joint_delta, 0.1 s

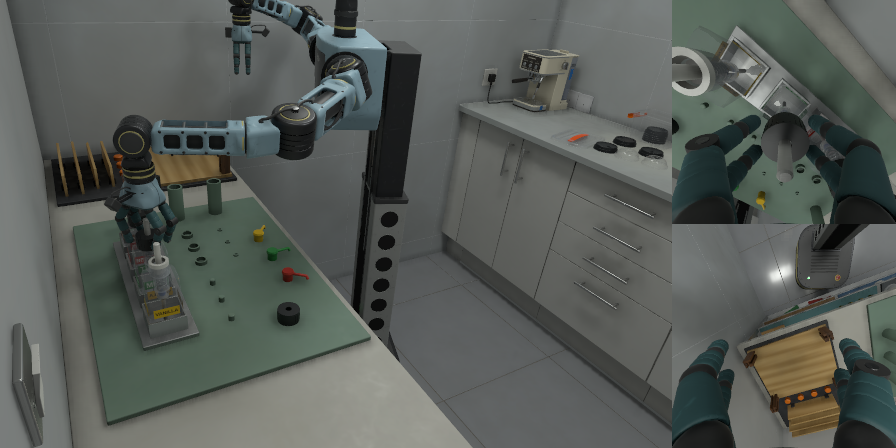R joints 154 85 -129 126 -71 107 133, 340 -331 348, 0 0 -100, 0 100 0, 112, tips 19 -66 131, 19 66 131, -19 66 131, -19 -66 131. L joints 69 61 -63 60 -102 92 -33, 524 503 172, -1 -1 -100, 86 -50 0, 49, tips 19 33 131, 19 -32 131, -19 -32 131, -19 32 131. Torso joints 799. Base. Camera 299 1469 736, -15 -86 -48, -99 14 6

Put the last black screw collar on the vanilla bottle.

L518505505508499524510499t499499500i500500500m500499500r500501500 B500500500
